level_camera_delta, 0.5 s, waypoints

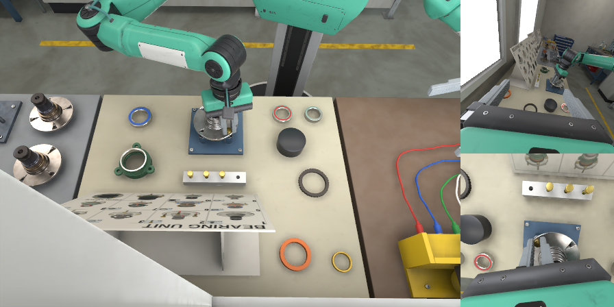R -1 640 405, 4 98 -17, -97 0 -24, 13. L 373 411 280, -97 24 -7, -8 -3 100, 110. Camera 717, 0 89 46, 100 0 0

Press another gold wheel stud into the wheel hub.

R495491496501503499511 L500500500500500500500
